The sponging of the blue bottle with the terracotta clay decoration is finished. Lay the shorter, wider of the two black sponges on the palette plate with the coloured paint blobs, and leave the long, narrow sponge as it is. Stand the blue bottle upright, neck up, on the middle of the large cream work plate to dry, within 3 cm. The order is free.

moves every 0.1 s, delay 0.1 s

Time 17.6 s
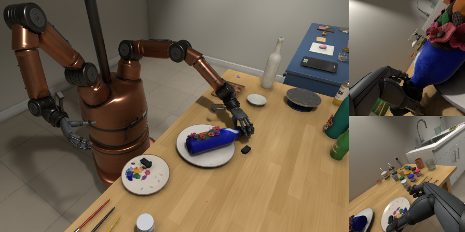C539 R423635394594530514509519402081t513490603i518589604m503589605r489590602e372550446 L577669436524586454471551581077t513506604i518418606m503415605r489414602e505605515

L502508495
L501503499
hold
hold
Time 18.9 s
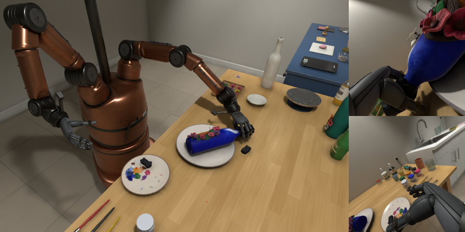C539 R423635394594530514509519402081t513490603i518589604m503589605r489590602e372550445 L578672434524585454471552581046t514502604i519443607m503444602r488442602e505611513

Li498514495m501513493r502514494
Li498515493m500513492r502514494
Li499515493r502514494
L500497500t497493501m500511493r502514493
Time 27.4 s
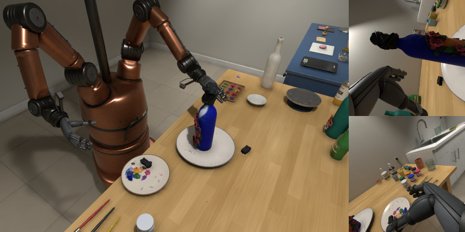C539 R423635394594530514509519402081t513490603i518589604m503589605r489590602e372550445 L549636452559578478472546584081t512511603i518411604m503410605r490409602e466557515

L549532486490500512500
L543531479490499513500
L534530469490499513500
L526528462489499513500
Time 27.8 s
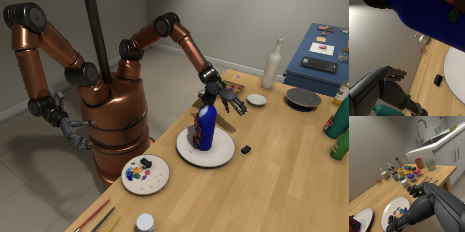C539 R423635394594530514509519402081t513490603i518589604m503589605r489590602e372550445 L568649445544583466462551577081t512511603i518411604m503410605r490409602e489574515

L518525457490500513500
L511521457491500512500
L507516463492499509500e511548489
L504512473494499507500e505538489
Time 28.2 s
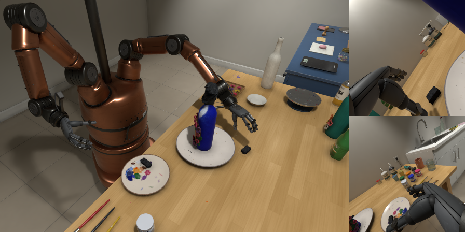C539 R423635394594530514509519402081t513490603i518589604m503589605r489590602e372550445 L575659428529584455452554569081t512511603i518411604m503410605r490409602e501596513

L502507486
L501501496
hold
hold
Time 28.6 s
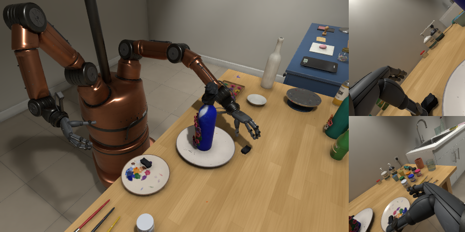C539 R423635394594530514509519402081t513490603i518589604m503589605r489590602e372550445 L576661422526584452449554567081t512511603i518411604m503410605r490409602e503606511

hold
hold
L500500499
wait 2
L500499500
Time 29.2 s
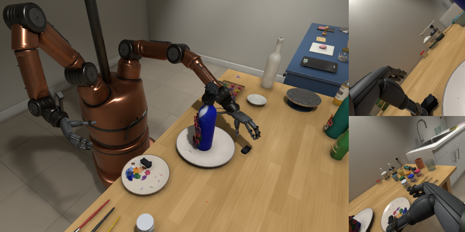C539 R423635394594530514509519402081t513490603i518589604m503589605r489590602e372550445 L576661422526584452449554567081t512511603i518411604m503410605r490409602e502607510

hold
L500500500t500496501i500503501m500504500r500504500
L500504499t500488501i500512501m500513500r500513500
L501509499t500485501
L502514498t500486500i500512500m500512500r500512500
L503517497t500488500i500511500m500512500r500512500
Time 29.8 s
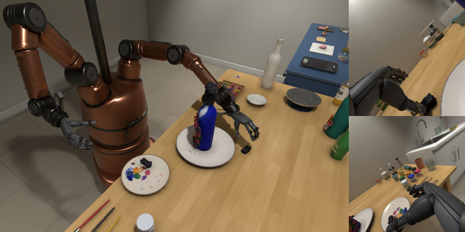C539 R423635394594530514509519402081t513490603i518589604m503589605r489590602e372550445 L576663422526584452449554567068t512501604i517421606m503420605r490420602e503608510

L502520496t500493500i500504500m500503500r500507500
L502520496t500497500i500501500m500502500r500502500
L502517496t501492500i500503500m500502500r500503500
L502513497t501479497i500512499m500508499
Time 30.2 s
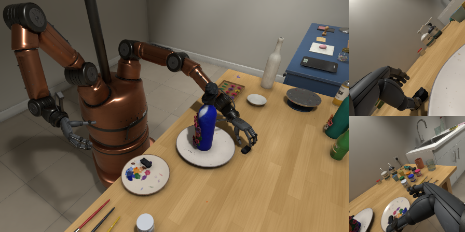C539 R423635394594530514509519402081t513490603i518589604m503589605r489590602e372550445 L577671420526584452449554567050t512490604i517428605m503428605r490429602e502618508

L501508498t500498500i500501500m500501500
Lt500505500i501500500m500501500
Li500497500
hold
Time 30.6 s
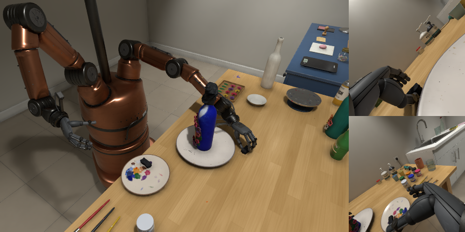C539 R423635394594530514509519402081t513490603i518589604m503589605r489590602e372550445 L578675419526584452449554567038t513483604i518433605m503432605r490432602e501624506

Lt500497500i500504500m500503500r500503500
L501502499t500495500i500505500m500505500r500505500
L501504498i500505500
L500504498t500496500i500505500m500505500r500505500
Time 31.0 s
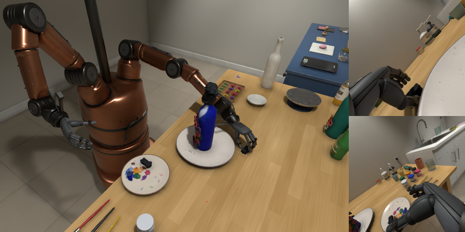C539 R423635394594530514509519402081t513490603i518589604m503589605r489590602e372550445 L578675419526584452449554567038t513485604i518436605m503434605r490435602e501625506

L500504499499500500500t500497500i500505500m500504500r500505500
L500504500i500505500m500504500r500505500
Lt499498500i500505500m500504500r500505500
L500503500t499499501i500505500m500504500r500505500
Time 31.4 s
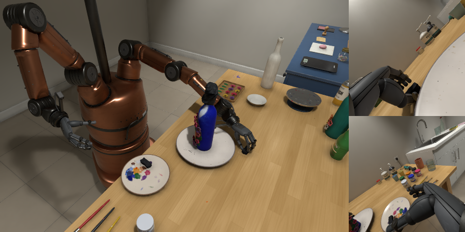C539 R423635394594530514509519402081t513490603i518589604m503589605r489590602e372550445 L578676419526583451449555566025t513478604i518441605m503440605r490441602e500628506

Lt499499501i500505500m500504500r500505500
L501503500t499499501i500505500m500504500r500505500
Lt499498500i500505500m500504500r500505500
L500503500t499498500i500505500m500504500r500505500
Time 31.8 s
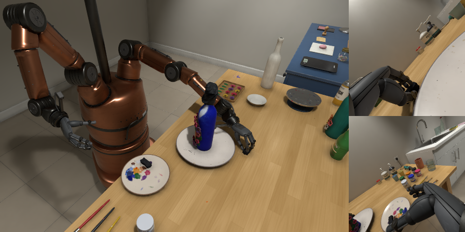C539 R423635394594530514509519402081t513490603i518589604m503589605r489590602e372550445 L578677419526583451449555566016t513475604i518447605m503444605r490447602e500629505

Lt499498500i500506500m500504500r500505500
L500503500t500498501i500506500m500505500r500505500
Lt500498501i500507500m500505500r500505500
L500502501t500497501i500508499m500505500r500506500
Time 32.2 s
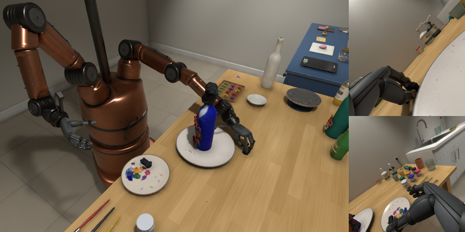C539 R423635394594530514509519402081t513490603i518589604m503589605r489590602e372550445 L578677418526583451449555566009t513472604i518452606m503448605r490452602e500630505

L499501501t500495500i500508498m500506500r500506500
L499497502t500494500i500507498m500506500r500506499
L499493503t500492499m500506499r500506499
L499486504t500496499i499503499m500507499
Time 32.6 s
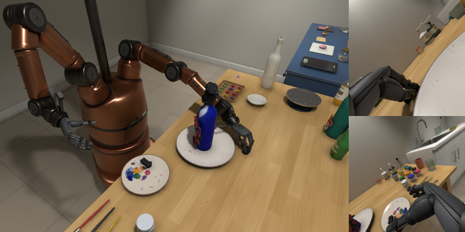C539 R423635394594530514509519402081t513490603i518589604m503589605r489590602e372550445 L578677419526583451449555566003t513471606i519457606m503453606r490457603e500628506

L498481504m500507499
L497478505t500495499i499504499m500505499
L497478505t501486496i499507497m500502498
L498484504t502478493i499511496m501504497
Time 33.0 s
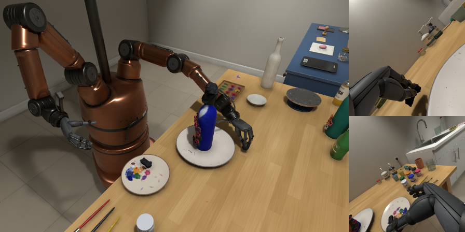C539 R423635394594530514509519402081t513490603i518589604m503589605r489590602e372550445 L578670420526583451449555566001t512471606i518458605m503458607r490461602e503617509

Lt503473489i498514494m501506496
hold
Lt503476490
hold
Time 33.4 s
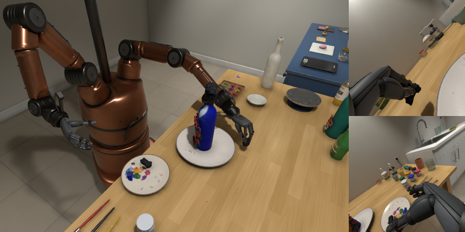C539 R423635394594530514509519402081t513490603i518589604m503589605r489590602e372550445 L577666421526583451449555566000t511467605i519459605m503456606r490461602e503612510

hold
L493496510500501500500
L487492522500502500500
L482488534500502500500
L477488541501503500500
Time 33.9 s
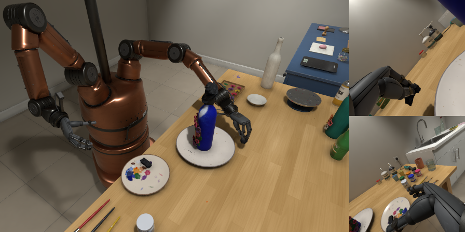C539 R423635394594530514509519402081t513490603i518589604m503589605r489590602e372550445 L574664426525583451450555567000t511467605i518458605m503456606r490461602e504604513

L472486546501504500500
L467486546500504500500
L460489541500504500500
L455492532500504501500
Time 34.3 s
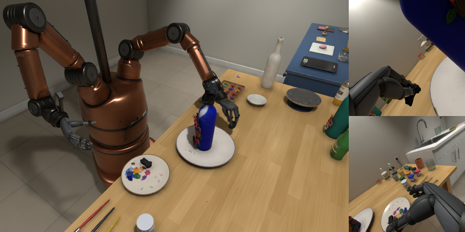C539 R423635394594530515509519402081t513490603i518589604m503589605r489590602e372550445 L563658444524583450453555569000t511467605i518458605m503456606r490461602e501583524

L448495523500504501500
L443498515500504501500e481474505
L439500509
L438501504501503500500
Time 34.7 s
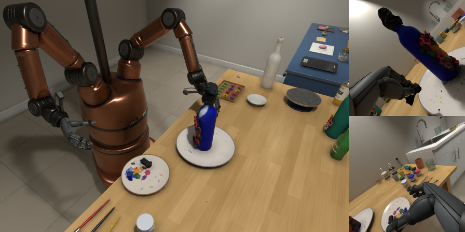C539 R423635394594530514509519402081t513490603i518589604m503589605r489590602e372550445 L541656455521583449456555571000t511467605i518458605m503456606r490461602e494570531

L442503496501503500500
L447504487500503500500
L454505475i498515493
L461505465
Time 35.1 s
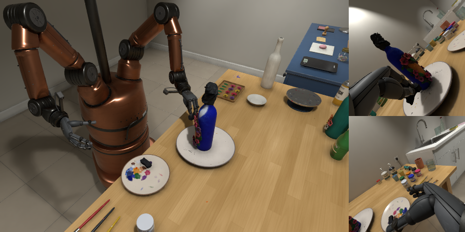C539 R423635394594530514509519402081t513490603i518589604m503589605r489590602e372550445 L516657454519583448459555573000t511467605i518458605m503456606r490461602e487565526

L467507454500501501500
L472507447
L474507444500501500500
L474507443
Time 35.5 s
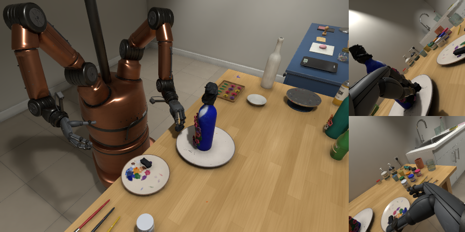C539 R423635394594530514509519402081t513490603i518589604m503589605r489590602e372550445 L502660435518584448459554574000t511467605i518458605m503456606r490461602e480568512

L474508443500501500500e474519462
L474507443e473521464
L474507443
L475507444
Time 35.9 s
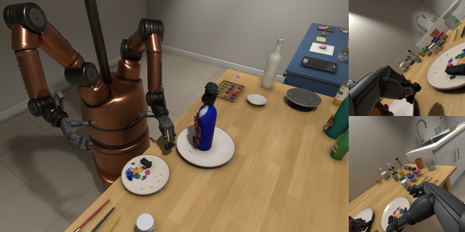C539 R423635394594530514509519402081t513490603i518589604m503589605r489590602e372550445 L491664410517584448460554574000t511467605i518458605m503456606r490461602e470576496

L476508448500501499500
L478509453
L483510462
L488511472499500500500
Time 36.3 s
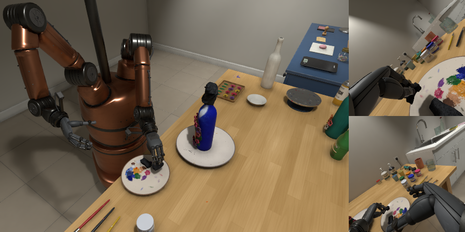C539 R423635394594530514509519402081t513490603i518589604m503589605r489590602e372550445 L480667387517584448461554575000t511467605i518458605m503456606r490461602e459588483

L494513484
L497513492
L499511497
L500508499
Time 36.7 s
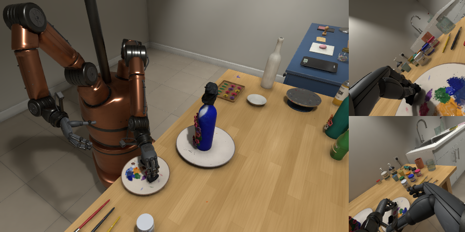C539 R423635394594530514509519402081t513490603i518589604m503589605r489590602e372550445 L477673379517584448461554574000t511467605i518458605m503456606r490461602e455598479

L500505500
hold
hold
hold
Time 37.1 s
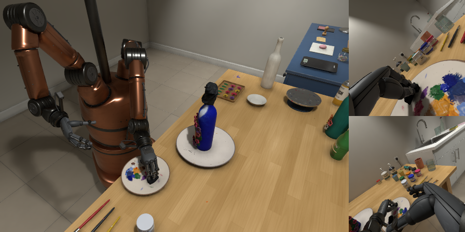C539 R423635394594530514509519402081t513490603i518589604m503589605r489590602e372550445 L477675378517583448461555574000t511466605i518458605m503456606r490461602e455600478

L501500501t504481492i498511495m501505497r499498501
L501499501t502497497i500496500m500493499r499489501
L501498500t502516500i500481501m500483500r498476501
L500496500t503523500i501478500m500480499r500474500
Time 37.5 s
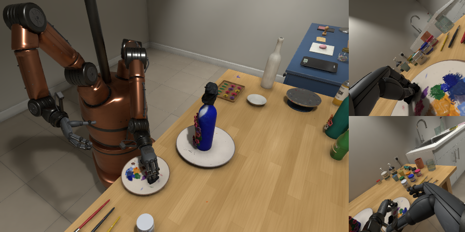C539 R423635394594530514509519402081t513490603i518589604m503589605r489590602e372550445 L477675379517583448461555574001t511467604i517454606m503452606r489456603e455599478

L500492501t501525500i500480499m500485499r501481499
L499488503t500513500m500490499
L498481508t500504499r501496499
L497474514m500498500
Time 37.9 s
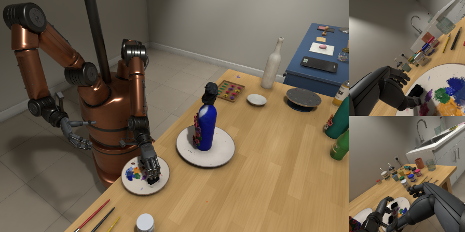C539 R423635394594530514509519402081t513490603i518589604m503589605r489590602e372550445 L477671379517583448461555574044t513490605i517433605m503433605r489433602e455597479

L495469522t500499500
L494469527
L494472525
L495479520
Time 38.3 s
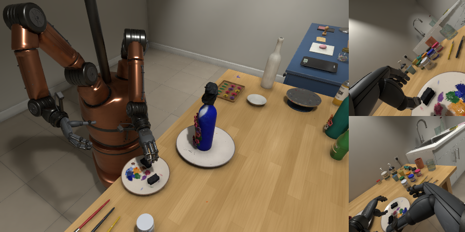C539 R423635394594530515509519402081t513490603i518589604m503589605r489590602e372550445 L474658389517583447461555574044t513489605i517432605m503432605r490432602e455582485

L498488512
hold
L500500500
hold
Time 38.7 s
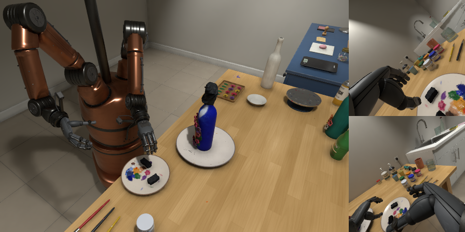C539 R423635394594530514509519402081t513490603i518589604m503589605r489590602e372550445 L473654393517583448461555574044t513489605i517432605m503432605r490432602e454575490

hold
hold
hold
hold
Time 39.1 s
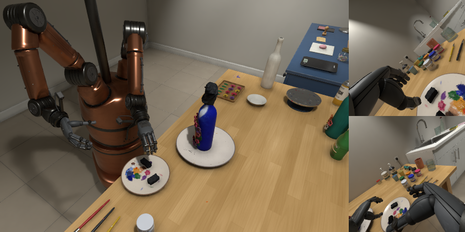C539 R423635394594530514509519402081t513490603i518589604m503589605r489590602e372550445 L473654393517583448461555574044t513489605i517432605m503432605r490432602e454575490

hold
hold
hold
hold
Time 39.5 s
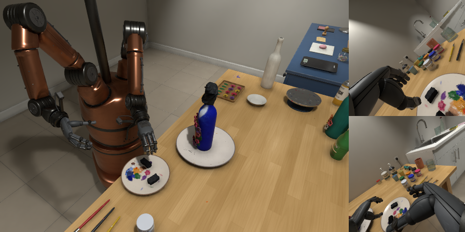C539 R423635394594530514509519402081t513490603i518589604m503589605r489590602e372550445 L473654393517583448461555574044t513489605i517432605m503432605r490432602e454575490

done
